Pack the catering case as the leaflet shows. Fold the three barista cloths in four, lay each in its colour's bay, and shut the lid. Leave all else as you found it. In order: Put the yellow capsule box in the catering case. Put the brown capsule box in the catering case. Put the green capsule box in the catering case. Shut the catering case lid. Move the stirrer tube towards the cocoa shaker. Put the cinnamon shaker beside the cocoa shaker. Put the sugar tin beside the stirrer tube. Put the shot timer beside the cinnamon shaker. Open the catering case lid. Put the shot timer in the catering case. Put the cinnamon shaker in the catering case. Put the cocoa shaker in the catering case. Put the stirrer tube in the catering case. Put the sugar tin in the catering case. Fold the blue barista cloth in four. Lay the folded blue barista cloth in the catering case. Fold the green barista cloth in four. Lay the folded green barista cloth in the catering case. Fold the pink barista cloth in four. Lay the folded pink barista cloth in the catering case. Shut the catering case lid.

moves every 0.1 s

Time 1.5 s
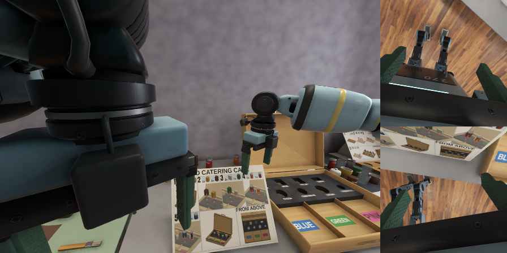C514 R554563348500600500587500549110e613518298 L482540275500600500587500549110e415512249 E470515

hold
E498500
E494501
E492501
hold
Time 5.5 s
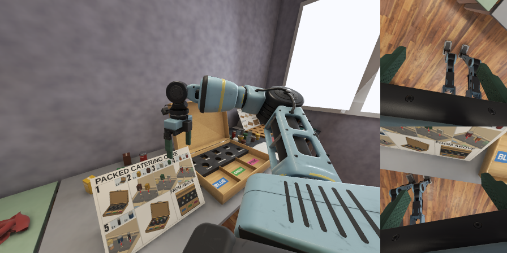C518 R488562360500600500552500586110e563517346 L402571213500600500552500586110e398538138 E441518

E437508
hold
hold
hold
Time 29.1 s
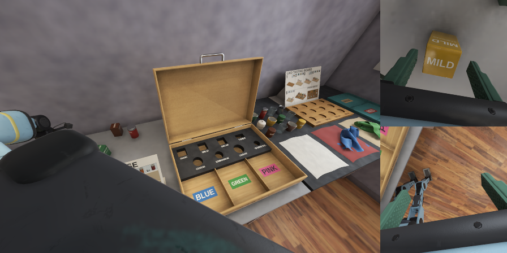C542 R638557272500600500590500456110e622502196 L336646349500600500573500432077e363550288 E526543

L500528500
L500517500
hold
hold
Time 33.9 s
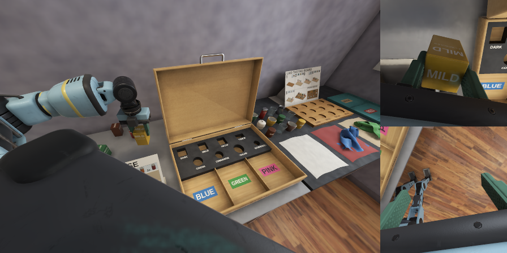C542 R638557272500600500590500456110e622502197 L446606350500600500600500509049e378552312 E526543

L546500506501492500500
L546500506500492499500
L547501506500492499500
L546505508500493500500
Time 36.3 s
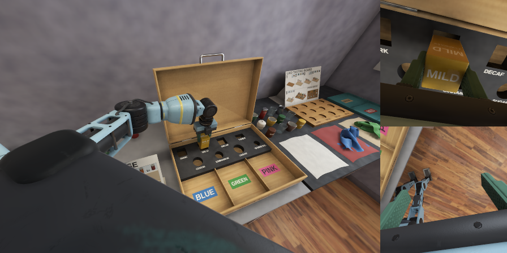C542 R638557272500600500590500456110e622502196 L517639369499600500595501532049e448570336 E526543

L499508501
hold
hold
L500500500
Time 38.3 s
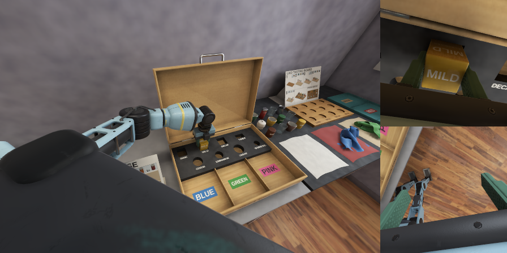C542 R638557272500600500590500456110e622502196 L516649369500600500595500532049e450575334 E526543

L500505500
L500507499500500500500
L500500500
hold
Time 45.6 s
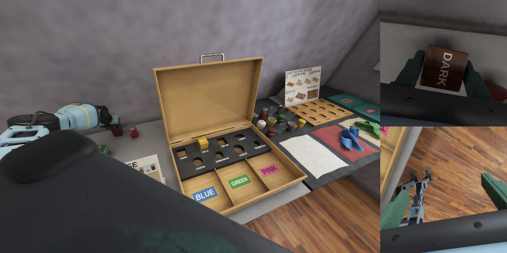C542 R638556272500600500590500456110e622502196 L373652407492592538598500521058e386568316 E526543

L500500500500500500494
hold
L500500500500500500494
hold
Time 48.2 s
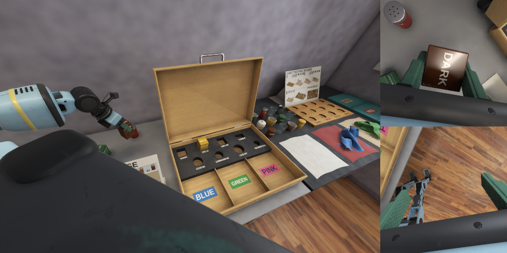C542 R638557272500600500590500456110e622502196 L422609362522592532582501442049e362544286 E526543

L541497479500516499500
L543498484499516499500
L547500491499517500500
L550503496500517500500
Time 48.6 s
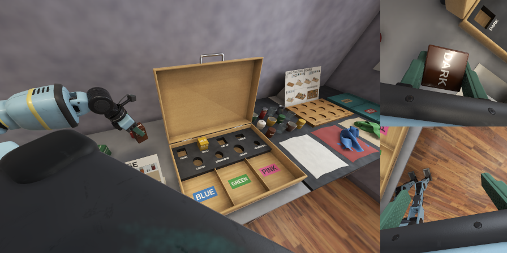C542 R638557272500600500590500456110e622502196 L439608357528592526567500426049e365547293 E526543

L551506498500516500500
L550506499500516500500
L549506500500516500500
L548507499500516499500e528513533
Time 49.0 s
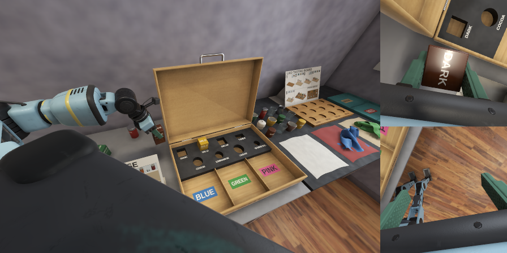C542 R638556272500600500590500456110e622502196 L464611356534592517544500410049e375554308 E526543

L544513501500513499500e529511530
L540520503501510500500
L533530505
L527538506500501500500
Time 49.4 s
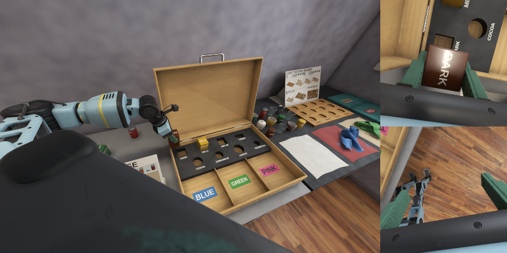C542 R638557272500600500590500456110e622502196 L480622357536592513532500405049e388561320 E526543

L523541507
L521538506
L513524503
L504508501
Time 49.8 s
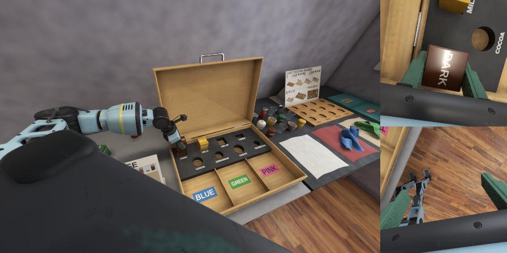C543 R638556272500600500590500456110e622502196 L487635359536592513532500405049e397568324 E526543

hold
hold
hold
hold
L500501501
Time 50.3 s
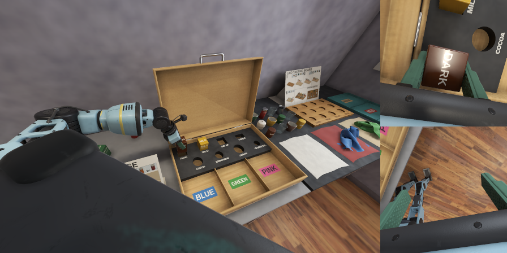C542 R638557272500600500590500456110e622502196 L487635359536592513533500405049e397569325 E526543

L500504501
L501506500
L501506500
L500506500
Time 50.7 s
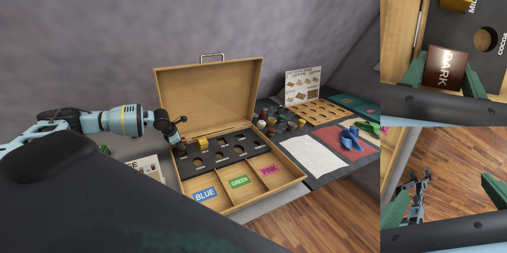C542 R638556272500600500590500456110e622502196 L488637359536592513533500406049e398570325 E526543

L500506500
L500505499
L500505500
L501506500
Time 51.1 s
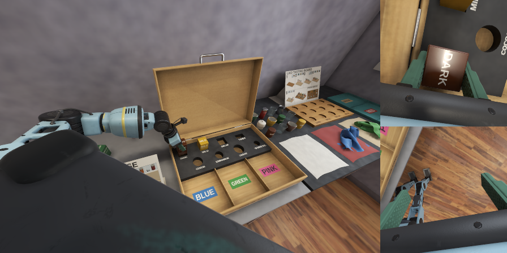C542 R638556272500600500590500456110e622502196 L488640360536592513533500405049e398571325 E526543

L501506500
L500506500
L499506500
L500505500
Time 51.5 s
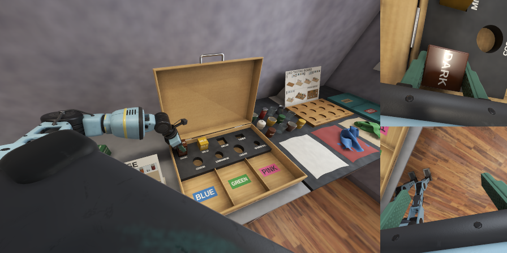C542 R638556272500600500590500456110e622502196 L488642360537592513533500405049e398572325 E526543

L500500500
hold
hold
hold
hold
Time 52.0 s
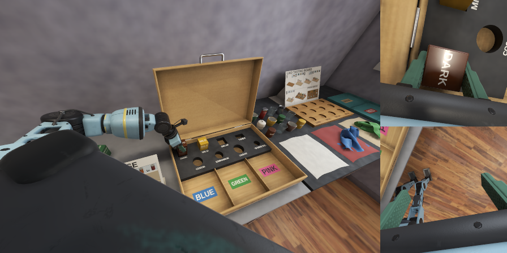C542 R638556272500600500590500456110e622502196 L488642359536592513533500405049e398572325 E526543

hold
L499500500
L498499499500500499500
hold
L500501499
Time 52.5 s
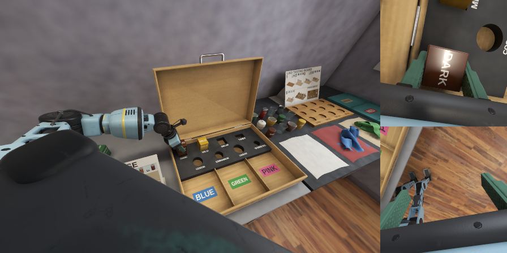C542 R638556272500600500590500456110e622502196 L487641359537592513533500406049e398571324 E526543

L500502499
L500503500
L500503501
L500503500
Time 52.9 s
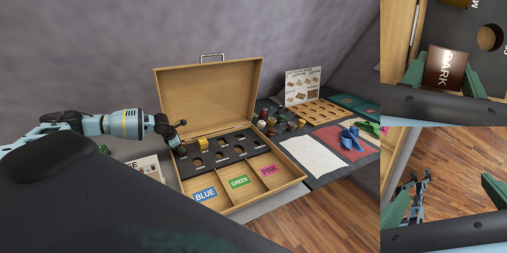C542 R638556272500600500590500456110e622502196 L487643359537592513533500405049e398572324 E526543

L500503500
L500503500
L500503499
L500503499
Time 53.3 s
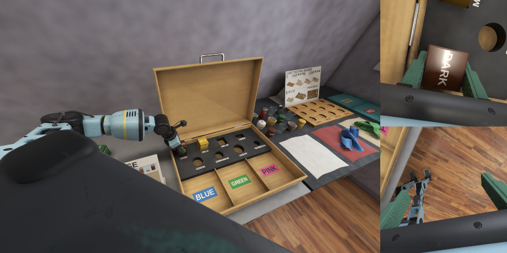C542 R638556272500600500590500456110e622502196 L487644359537592513533500405049e398572324 E526543

L500503500
L500504501
L500504500
L500503500
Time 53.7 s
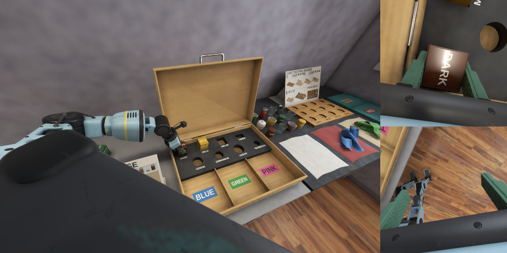C542 R638556272500600500590500456110e622502196 L487646359537592513533500405049e398573324 E526543

L500503500
L500503500
L499503500
L500502501
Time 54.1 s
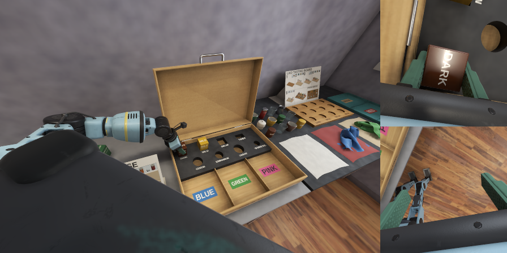C542 R638556272500600500590500456110e622502196 L487647359537592513533500405049e399574324 E526543

L500503501
L500503500
L500503499
L500503499
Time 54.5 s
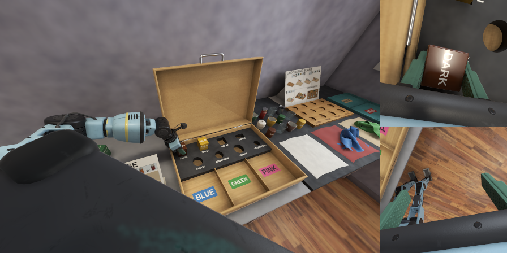C542 R638556272500600500590500456110e622502196 L487648359537592513533500405049e399574324 E526543

L500503500
L500503500
L501504500
L500500500
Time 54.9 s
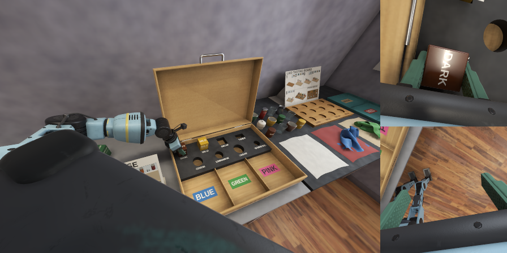C542 R638556272500600500590500456110e622502196 L487649359537592513533500405049e399575324 E526543

hold
hold
hold
hold
hold
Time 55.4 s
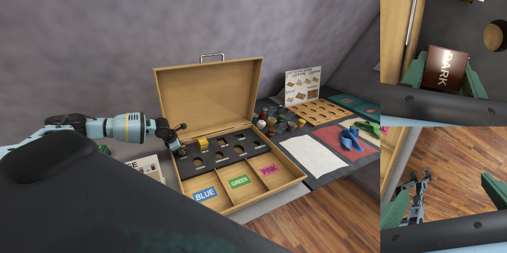C542 R638556272500600500590500456110e622502196 L487649359537592513533500405049e399574324 E526543

L500500500500500500514
L501500500500500500506
hold
L500500501
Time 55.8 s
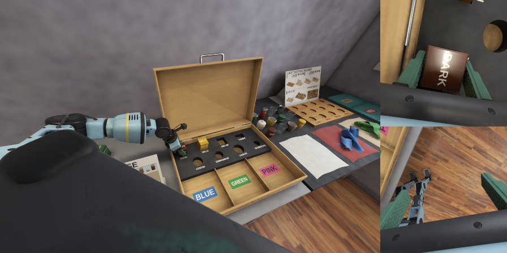C542 R638556272500600500590500456110e622502196 L487649359537592513533500405055e399575324 E526543

hold
hold
hold
hold
L491482496
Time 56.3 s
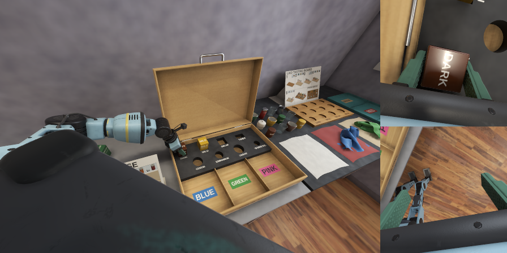C542 R638556272500600500590500456110e622502196 L487649359537592513533500405055e399575324 E526543

L482463493500500500504
L478455492500499500500
L476458490500498500511
L471463490500492500500
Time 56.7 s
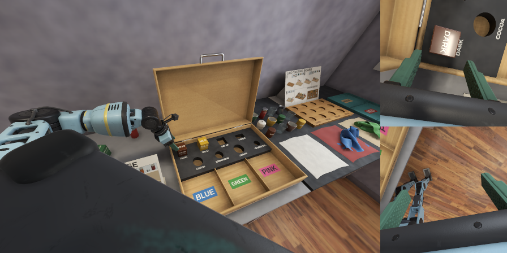C542 R638556272500600500590500456110e622502196 L478631356537592514534500406067e388566319 E526543

L466468491499487501509
L463471491499485500500
L461474491500484500500
L459482493500484500500
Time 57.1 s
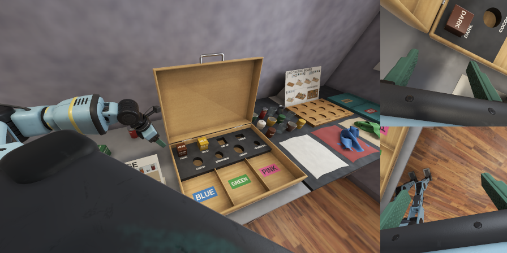C542 R638556272500600500590500456110e622502196 L460617351532592523557501418076e375556308 E526543

L458490496499484500503
L457496498499484500500
L455499498500484501500
L455501498500484501500
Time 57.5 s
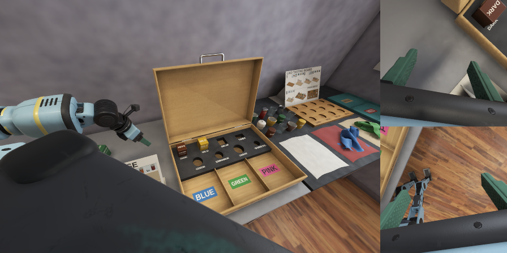C542 R638557272500600500590500456110e622502196 L441616350525592529575500434079e365547294 E526543

L455502499500483500500
L455502499500483500500e489487469
L454501499500484500503e490488470
L454501499500484500500e493487472
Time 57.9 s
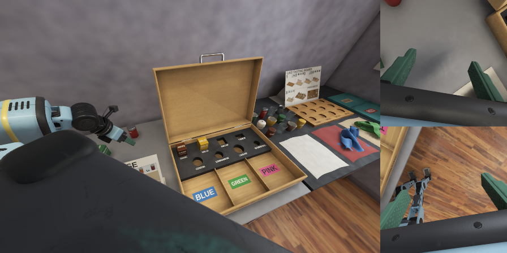C543 R638557271500600499590500456110e622502196 L423616350519592534588500452082e360540280 E526543

L453501500500483500500e494487474
L454506498499484500500e497490479
L455500500501484500500e497490478
L454507498500485501500e499493483
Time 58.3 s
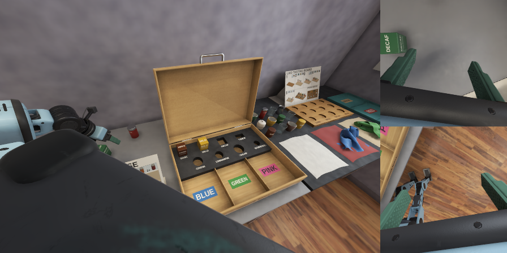C542 R638557272500600500590500456110e622502196 L400618350509592538598500478082e359536270 E526543

L455513499500486501500
L457519502500488500500
L458523504500490500500
L459528505500490500500
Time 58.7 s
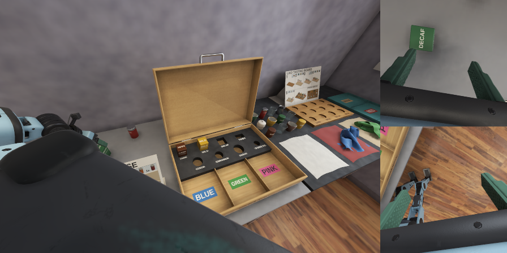C542 R638556271500600500590500456110e622502196 L381626350502592539600500496082e358534267 E526543

L463527505500491500500
L476517503500494500500
hold
hold
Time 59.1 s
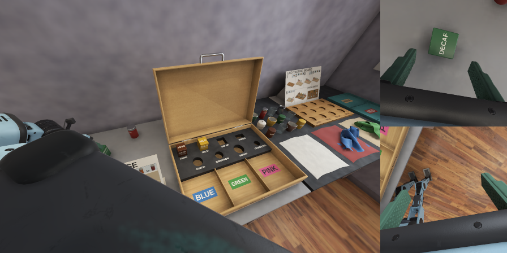C542 R638556271500600500590500456110e622502196 L373632351499592539600500503082e359536270 E526543

hold
hold
hold
L498512506500501501503
L497524511500501501496
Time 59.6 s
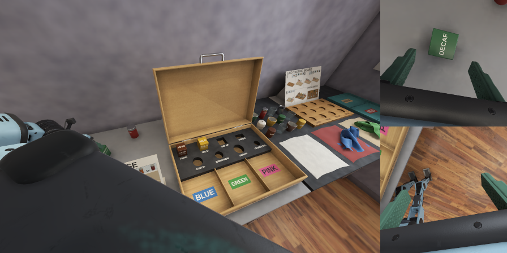C542 R638556271500600500590500456110e622502196 L372634353499592539600500503085e359537272 E526543

L498529513
L498529514
L498528513500500500497
L499526511
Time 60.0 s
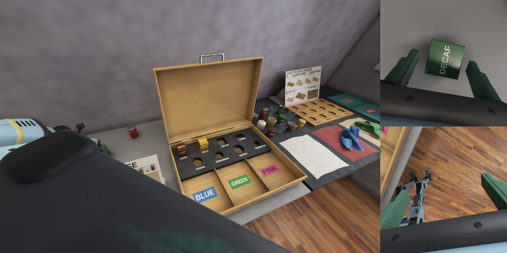C542 R638556271500600500590500456110e622502196 L372646358499592539600501502075e361543282 E526543

L499517506
hold
L500500500
L500499500
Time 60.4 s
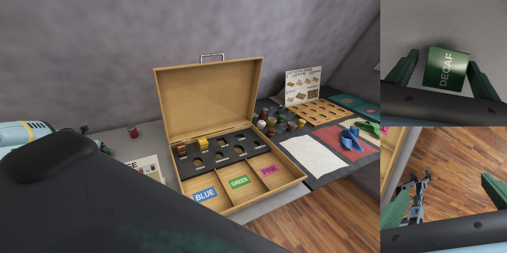C542 R638556271500600500590500456110e622502196 L371651360499592539600501502075e362545286 E526543

L500499500500500500494
hold
L500500500
hold
L500500500500500500504
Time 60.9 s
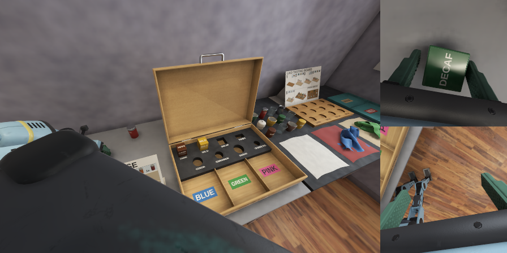C542 R638556271500600500590500456110e622502196 L371651360499592539600501502069e362545285 E526543

L500500500500500500504
L500500500500500500504
L500500500500500500504
L500500500500500500504
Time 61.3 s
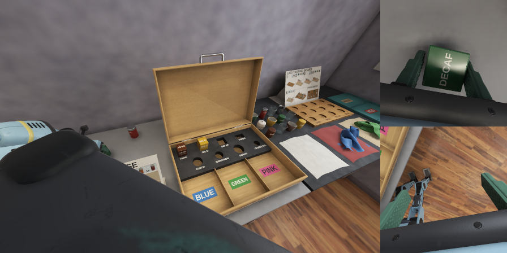C542 R638556271500600500590500456110e622502196 L371651360499592539600501502057e362545285 E526543

L500500500500500500504
L500500500500500500504
L500500500500500500504
hold
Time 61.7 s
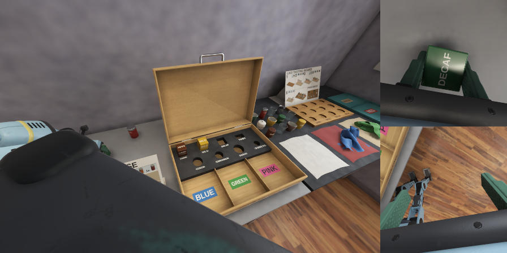C542 R638556271500600500590500456110e622502196 L371651360499592539600501502049e362545285 E526543

L500500500500500500504
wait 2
L501480498e495494485
L503459496
L509453494500503500500
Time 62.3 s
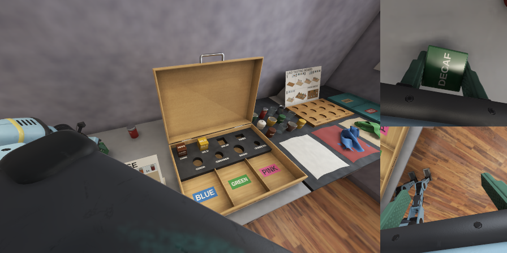C543 R638556271500600500590500456110e622502196 L372642359498592539600501502049e360542279 E526543

L517458494500506500500
L527462494500510499500
L536466492500513499500
L540469491500515500500
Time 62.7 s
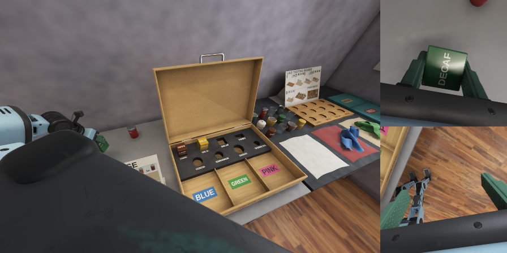C542 R638556271500600500590500456110e622502196 L381627356503592539600500491049e359537271 E526543

L541473491499515500500e499498493
L542478493499515499500e499502499
L544483496500516499500e500503506
L545486498500517500500e501505511
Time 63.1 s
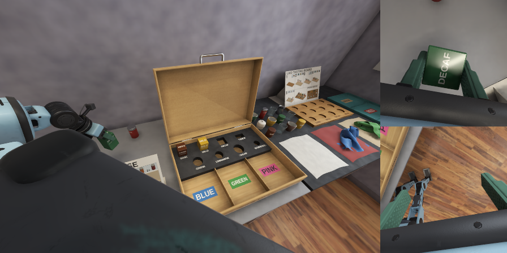C542 R638556272500600500590500456110e622502196 L399616353512592537595500468049e358537271 E526543

L545489498500517500500
L544490497500517499500
L543489496500517499500
L542489496500517500500
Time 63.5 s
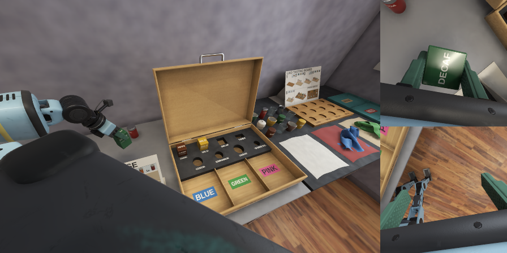C542 R638556272500600500590500456110e622502196 L421610351523592532582500442049e360539278 E526543

L543488496500516500500
L544489498500515500500
L545492500500515500500
L547496504500514499500
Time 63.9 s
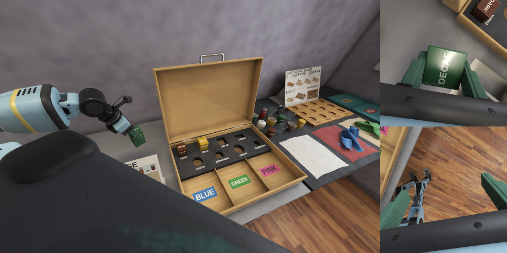C542 R638556272500600500590500456110e622502196 L440605350529592526565500424049e364545290 E526543

L549499508500512499500
L550501509500511500500
L550502509500510500500
L549503509500510500500e533516539
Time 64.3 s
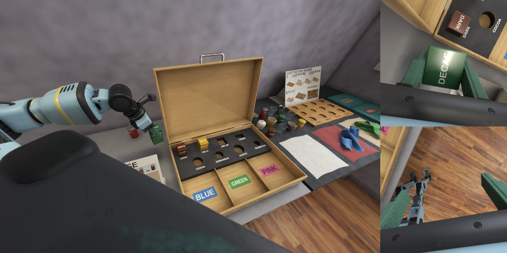C542 R638556272500600500590500456110e622502196 L462606354533592520551500414049e375554308 E526543

L549504509500511500500
L549502509501511500500
L549502508501510499500
L547504510500507499500
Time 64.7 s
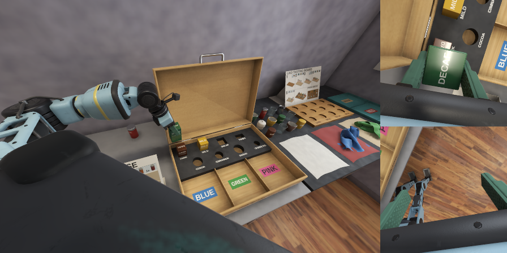C542 R638556271500600500590500456110e622502196 L484607357536592514536500407049e392560323 E526543

L545506513500504500500
L546507515
L547508516
L547508517
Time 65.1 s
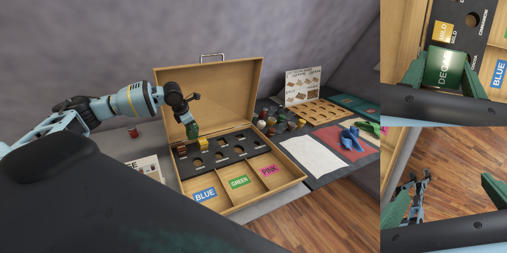C542 R638556271500600500590500456110e622502196 L504610364537592512533500406049e411565332 E526543

L546508517e547503512
L546508517
L546508518
L545510518
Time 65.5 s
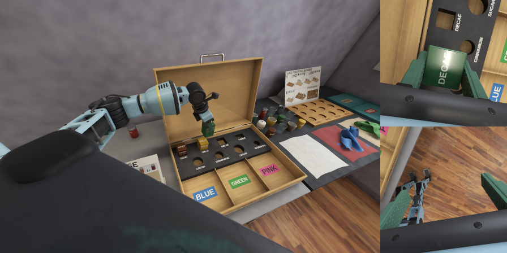C542 R638557272500600500590500456110e622502196 L525614372537592512533499406049e433567337 E526543

L543511518
L539519516
L534529513
L528538511
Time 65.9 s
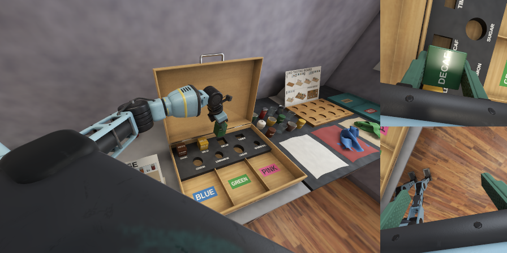C542 R638557272500600500590500456110e622502196 L543622378537592512533499406049e455570335 E526543

L522540509
L512525505
L503509502
hold
